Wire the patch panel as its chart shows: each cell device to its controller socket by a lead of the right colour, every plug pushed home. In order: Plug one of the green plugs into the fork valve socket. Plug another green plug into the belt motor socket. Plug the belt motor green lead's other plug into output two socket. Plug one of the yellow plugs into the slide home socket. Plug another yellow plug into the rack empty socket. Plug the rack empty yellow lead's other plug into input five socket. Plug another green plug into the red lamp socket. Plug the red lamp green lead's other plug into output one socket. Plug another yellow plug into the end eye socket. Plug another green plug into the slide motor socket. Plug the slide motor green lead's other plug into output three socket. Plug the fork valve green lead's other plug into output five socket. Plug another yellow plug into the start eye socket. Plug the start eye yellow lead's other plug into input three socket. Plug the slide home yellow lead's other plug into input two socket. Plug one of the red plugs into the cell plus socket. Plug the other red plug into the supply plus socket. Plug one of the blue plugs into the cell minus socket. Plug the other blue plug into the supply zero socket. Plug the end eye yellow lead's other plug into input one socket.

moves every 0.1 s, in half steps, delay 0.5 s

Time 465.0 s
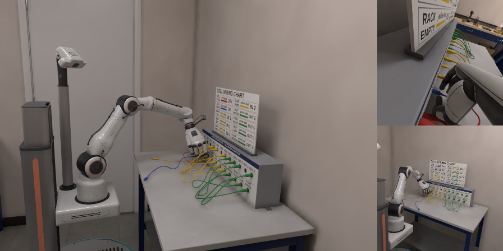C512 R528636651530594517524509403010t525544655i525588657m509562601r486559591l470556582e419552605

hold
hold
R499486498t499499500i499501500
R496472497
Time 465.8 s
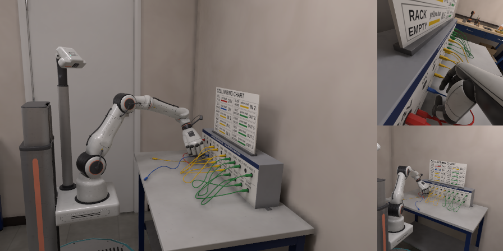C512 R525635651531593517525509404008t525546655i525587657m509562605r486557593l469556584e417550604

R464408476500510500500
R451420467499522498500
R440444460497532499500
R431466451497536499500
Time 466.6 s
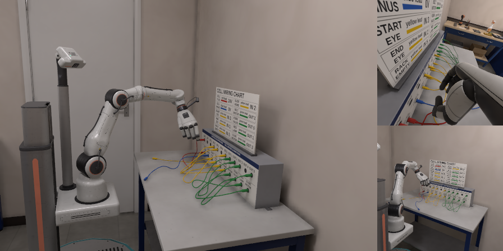C512 R515605644534593514515509402009t524545655i525588657m509562605r486557593l469556584e408545597

R441498457496538500500
R442500459496538502500
R443502458495538503500
R446504459495538503500
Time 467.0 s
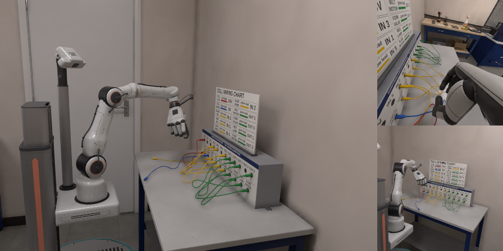C512 R498601632538593502485508402009t524545655i525588657m509562605r486557593l469556584e401541592

R447506460496538502500
R446510459496538502500
R446514459495538503500
R447520460495538503500
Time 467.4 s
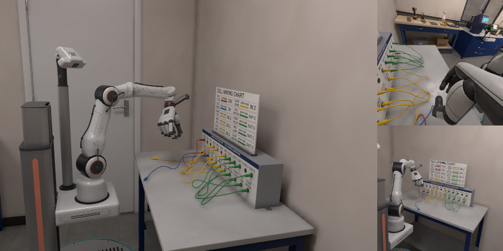C512 R486601622537592490458507409009t524545655i525588657m509562605r486557593l469556584e398540589

R450528461496538502500
R451534460496538502500
R451542460496538505500
R455548463496538505500
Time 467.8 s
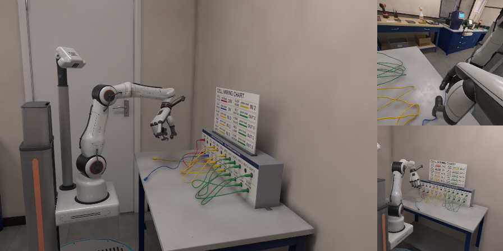C512 R474602613533592479435505424009t524545655i525588657m509562605r486557593l469556584e395539585

R460554467496536502500
R462558471499534503500
R463562470499532503500
R464566467499532503500
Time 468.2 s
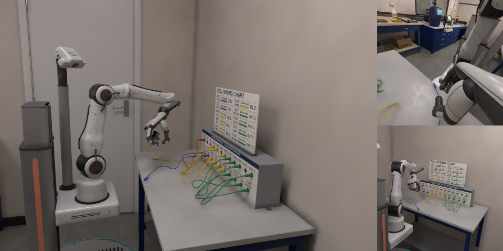C512 R462610605525592468417503445009t524545655i525588657m509562605r486557593l469556584e393538582

R470562469501528502500
R477552474501520502500
R486538478501512502500
R493520488503504501500
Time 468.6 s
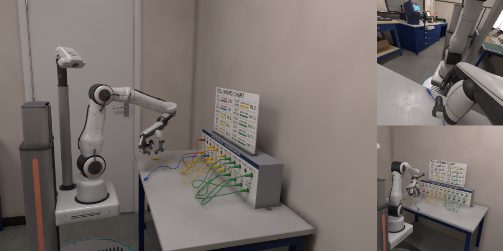C512 R454623598514591461405502469009t524545655i525588657m509562605r486557593l469556584e394538581

R498510492
R499506494
hold
hold
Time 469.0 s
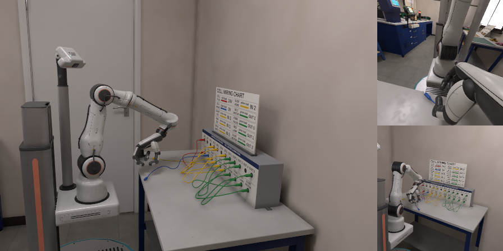C512 R448635592507590457401500485009t524545655i525588657m509562605r486557593l469556584e395538580

hold
R502506490
R504514478
R504528466500498500500
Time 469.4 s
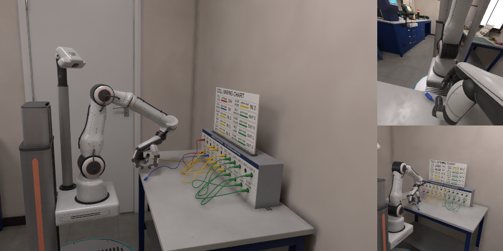C512 R448637591506591458401500485009t524545655i525588657m509562605r486557593l469556584e395538580

R507536462
R507536471500498500500
R504532482
R500524491
R498514496
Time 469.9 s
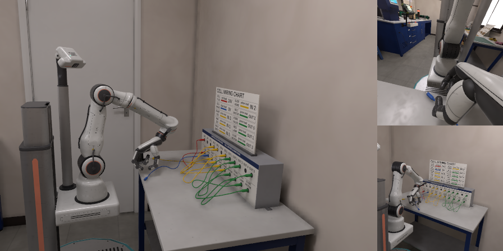C512 R449639587507591459401500485009t524545655i525588657m509562605r486557593l469556584e395538580

R499506498
hold
hold
Rt500505500i501495500
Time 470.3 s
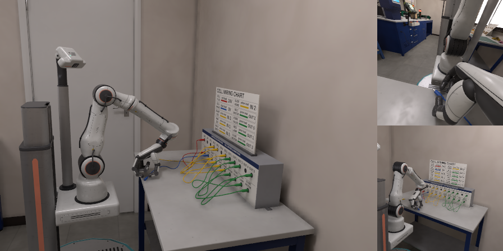C512 R450647582507591458401500484009t524545655i525588657m509562605r486557593l469556584e398539580

hold
Ri501495500
Rt499502500i500495500
Rt499502500i500495500
Rt500501499i500497499
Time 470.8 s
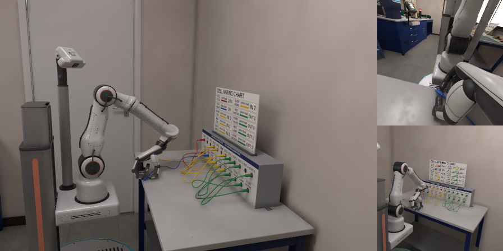C512 R450648582507591458401500484009t524545655i525588657m509562605r486557593l469556584e398539580

Rt501509496i502491495m500500497r500500497l501500497
R500502500t502516491i503485490m500499495r500500496
Rt502516492i503485491r500500496l501501496
Rt502513495i503488494m500500495r500500496l501501496
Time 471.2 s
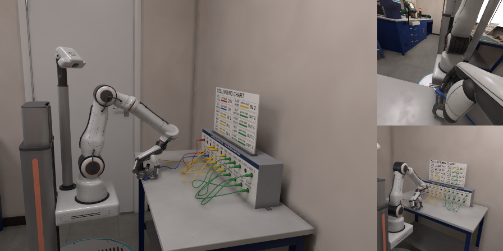C512 R450648582507591459401500484001t525550654i526582657m509562605r486557593l469556584e398539580

Rt502508498i502492497m500500495r500500496
Rt502507498i501493497m500500496r500501496l500501497
Rt501509496i500490495m500500496r500501496l500501497
R499496498t502512494i501487493m500500496r500501496l500501497
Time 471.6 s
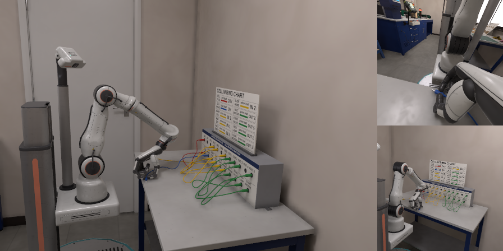C512 R450649582507591459401500484000t524553652i526579655m509562601r486557590l470556581e398539580

R499490498t503514493i503485492m500500496r499501496l500501497
R501476502t503513494i503486493m500501496r499501497l500501497
R506460506t502509496i501491495m500501497r499501497l500501497
R512442514499492498500t502508496i500492495m500502498r500502498l500501498
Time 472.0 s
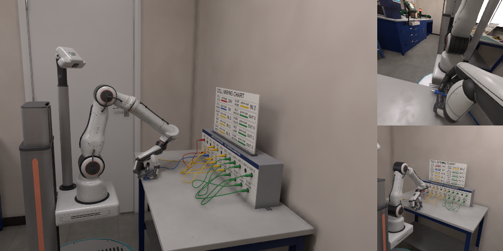C512 R450649582507591459401500484000t524553653i527579656m509561595r486558585l470558577e398539580

R519426524497480499500t502510495i501490494
R525416530495472498500t503513494i503488493r500502500
R528416535494468497500t503515493i503486492
R531422538495466496500t503517492i503484491
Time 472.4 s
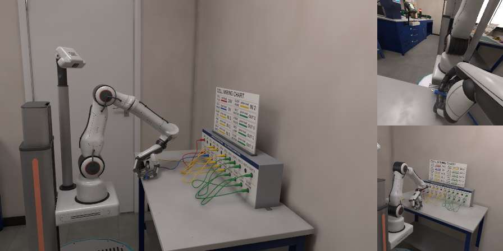C512 R450645582507591459401500484000t524553653i528578656m509562590r486559580l469559573e396538579

R531430538495464496500t504518491i502482489l500500501
R532438539494464497500
R536446542495464496500t504520490i503481489
R541454546495464496500i504481489
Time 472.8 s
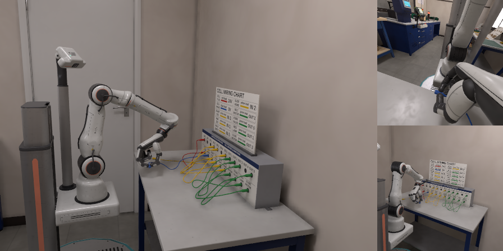C512 R455628588515590460405501468000t524553653i527578656m509564589r486561579l469560572e392538579

R541464546496464493500
R542472548496464493500
R544478549499464494500
R545486551499462494500
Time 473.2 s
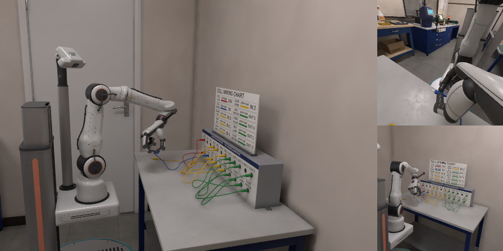C512 R463613597528589464418503443000t524553653i526578656m509564589r486561580l468560572e391537580

R544492549499462494500
R545494551501462493500
R545498551502464495500
R546498552503462494500
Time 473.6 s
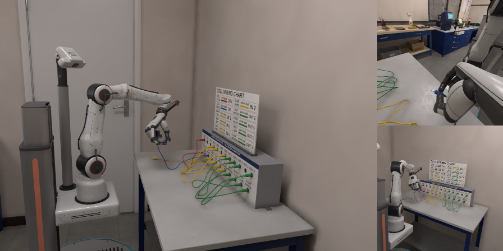C512 R472605608540587471436504423000t524553654i526578656m509564589r486561580l468560572e392538583

R548500551503462494500
R551502552503462494500
R552504554503462494500
R553504556503462494500
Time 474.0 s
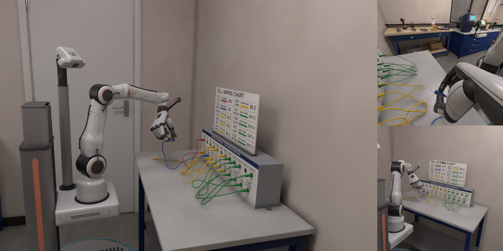C512 R482604619548586481457505410000t524553654i526578656m509564589r486561580l468560572e393539586

R554508559503462494500
R560516561504462495500
R564524561506464494500
R564530552506468494500
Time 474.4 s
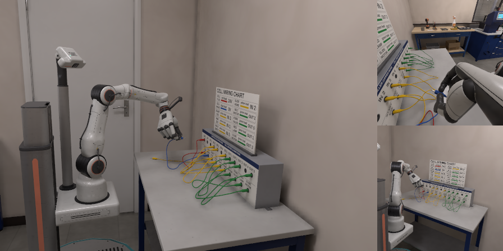C512 R495604633555584498486507401000t524553654i526578656m509564589r486561580l468560572e395539589

R557532540504476495500
R543530525504486498500
R524520512504494498500t505520490
R513510502
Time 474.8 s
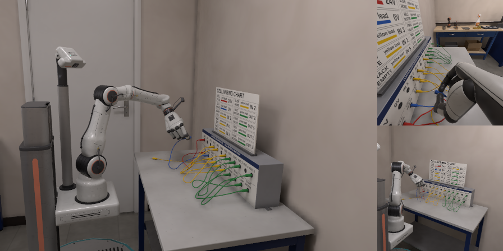C512 R508607647555582514514508401000t524553654i526578656m509564589r486561580l468560572e399541593

R506504499
R504502498t505516492i503484491r499500499l501500499
Rt504512495i502488494m500501498r499501498
R501500497t504509496i502491495
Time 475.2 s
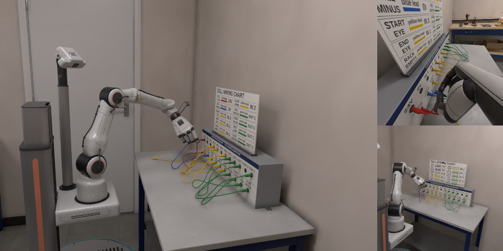C512 R519615656554581523527509404000t524553654i526578656m509564589r486561580l468560572e403543597

Rm499500500
R499498498m500500501r500500501
hold
hold
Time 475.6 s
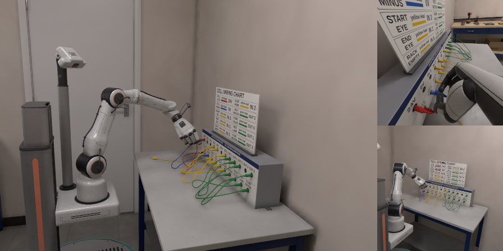C512 R520616657555580524528510405000t524553654i526578656m509564589r485561579l468560572e404543597

R504496498497500511500
R506494499493500522500
R509494500494500523500i502490495m500499501l501499501
R507496501493500522500t503512494i502488493
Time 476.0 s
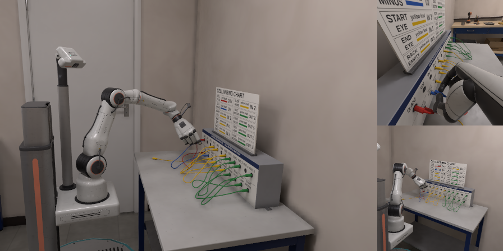C512 R521616657555580524528510405000t525553654i526578657m509565588r485562579l468560571e404543597

R507496501495500521500t503514493i502486492
R509496500496500518500t503512494i502488493r500500499
R509496500495500516500t504514493i503487492
R507496501496500514500i503487493
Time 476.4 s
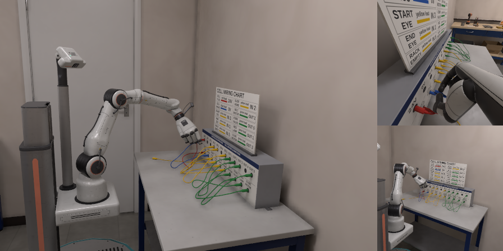C512 R521615657544587521527510404000t525553654i527578657m509564588r485562579l469560572e408545600

R507498501498500508500i502486492
R509498500i501487492
R509498500t502509496i500491495m500501499l500501499
R507498501
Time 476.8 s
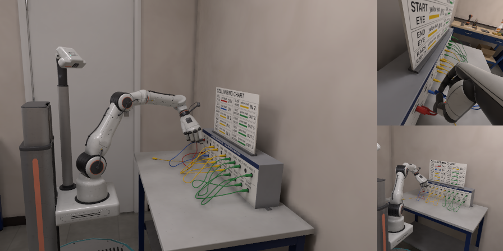C512 R522615657533593518525510404000t525553654i527578657m509564589r486561579l469559572e413549604

R506496499
R506496499l501500501
R504498500
R505500502
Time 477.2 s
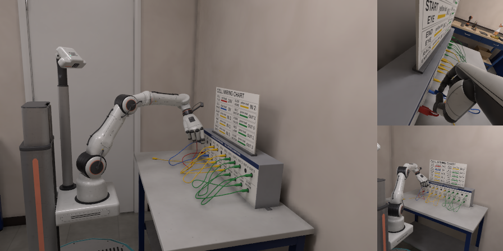C512 R524615657527595516525509404000t525553654i526578656m509564589r486561579l469559572e418553607

R507498501
R506498499
R504498498t504510495m500499501
Rt504513494i502489494
